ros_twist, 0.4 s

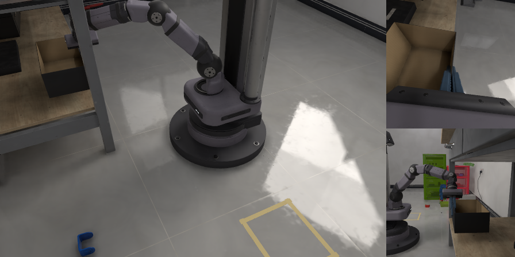R 506 -402 369, -1 -64 -76, -100 3 -1, 2. Camera 635 1026 1073, -33 -68 -66, -90 44 0

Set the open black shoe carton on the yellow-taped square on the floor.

twist: {linear: {x: -0.260, y: 0.082, z: -0.002}, angular: {x: 0.00, y: 0.00, z: -0.52}}
gripper: {position: 0.000}
